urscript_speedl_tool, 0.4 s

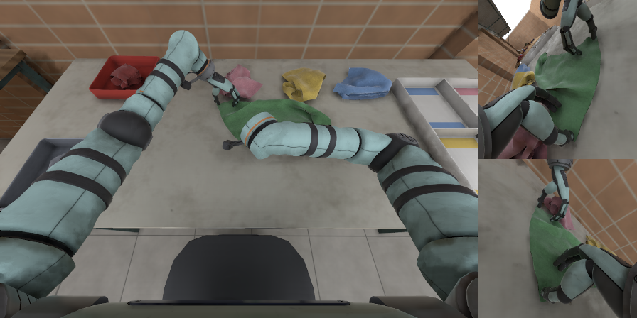R 50 434 287, 0 100 3, 14 -3 99, 42, tips 12 13 104, 18 67 105, 3 68 105. L -47 433 455, 4 100 0, -100 4 8, 45, tips 11 -10 104, 18 -68 106, 4 -67 105. Base. Head 0 49. Camera 447, 0 89 46, 100 0 0

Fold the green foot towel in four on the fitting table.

speedl(in_tool([0.001, 0.001, 0.002, -0.01, -0.01, 0.00]), a=5) # right
rq_move(128) # right
set_thumb([0.002, 0.004, 0.002]) # right
set_index([0.000, -0.006, 0.000]) # right
set_middle([0.000, -0.005, 0.000]) # right
speedl(in_tool([-0.001, 0.000, 0.001, 0.00, 0.00, 0.00]), a=5) # left
rq_move(172) # left
set_thumb([0.002, -0.036, -0.005]) # left
set_index([0.000, 0.024, -0.002]) # left
set_middle([0.000, 0.010, -0.002]) # left
set_base([0.000, 0.000, 0.000])
set_head([0.00, 0.00])
